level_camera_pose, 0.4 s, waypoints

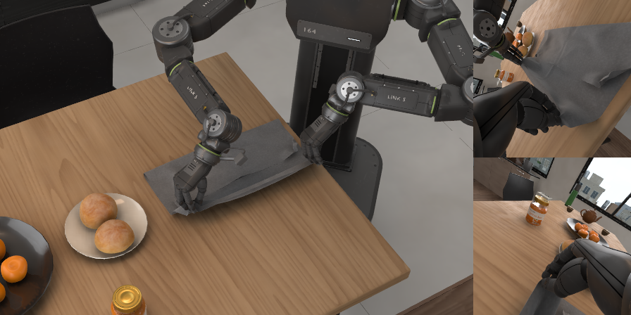R -41 1423 1121, 4 96 -27, -79 -14 -59, 0, tips 12 30 104, 18 39 104, 3 40 105, -11 38 102, -24 40 92. L 252 1422 1288, 16 96 -21, 93 -8 35, 0, tips 13 -38 105, 17 -48 105, 3 -41 106, -11 -38 102, -23 -40 92. Camera 1490, 3 74 67, 100 -4 0
R490856530504596473421486441000t500500500i500500500m500500500r500500500l500500500 L563855572516596479593492535000t500500500i500500500m500500500r500500500l500500500

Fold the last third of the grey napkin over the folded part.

R489855532505595470418487444000t501510497i499496498m500499499r500501500 L562855573518596479591492540000t501488496i500507498m501505497r500499500
